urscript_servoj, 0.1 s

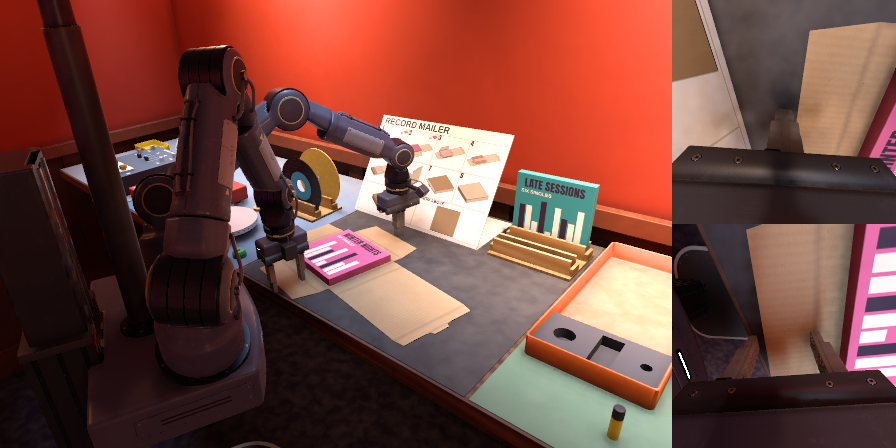R joints -66 54 -18 113 3 29 131, 286 86 13, 3 1 -100, 99 16 4, 62. L joints -9 65 -15 55 -8 61 106, 638 174 12, 1 0 -100, -99 -16 -1, 0. Torso joints 530. Base. Camera 27 -864 623, 34 83 -43, 91 -41 -6
servoj([-1.1520, 0.9377, -0.3158, 1.9739, 0.0474, 0.5109, 2.2840]) # right
rq_move(111) # right
servoj([-0.1624, 1.1305, -0.2571, 0.9660, -0.1373, 1.0705, 1.8454]) # left
rq_move(255) # left
set_torso([0.530])
set_base([0.000, 0.000, 0.0000])

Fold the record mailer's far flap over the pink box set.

servoj([-1.1587, 0.9444, -0.3252, 1.9785, 0.0437, 0.4871, 2.2893]) # right
rq_move(110) # right
servoj([-0.1653, 1.1290, -0.2577, 0.9785, -0.1364, 1.0631, 1.8496]) # left
set_torso([0.529])
set_base([0.000, 0.000, -0.0001])
